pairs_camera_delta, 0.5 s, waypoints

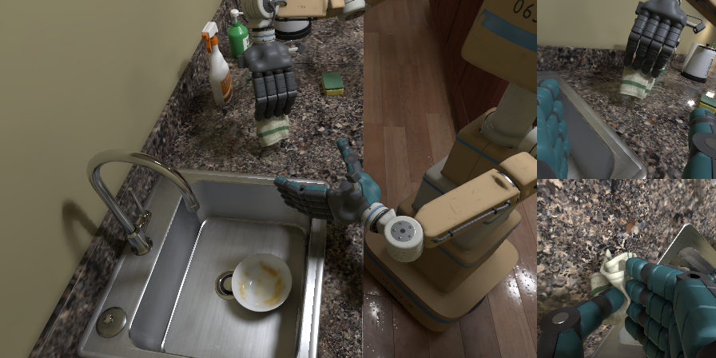R 7 -200 996, 11 87 47, 36 41 -84, 0, tips 0 -17 179, 43 9 183, 14 9 183, -14 9 183, -43 9 183. L 117 -21 865, -56 -53 64, 76 -63 15, 156, tips 0 97 180, 43 -93 183, 14 -93 183, -14 -93 183, -43 -93 183. Camera 1650, -8 -64 -77

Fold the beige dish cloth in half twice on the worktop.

R: position x=+4 y=+0 z=-1 rotation rx=+0.9 ry=-17.4 rz=-10.3 grip=-1 thumb thumb_x=+0 thumb_y=+20 thumb_z=-9 index index_x=+0 index_y=-8 index_z=-4 middle middle_x=+0 middle_y=-8 middle_z=-4 ring ring_x=+0 ring_y=-8 ring_z=-4 little little_x=+0 little_y=-8 little_z=-3 | L: position x=+0 y=+0 z=+0
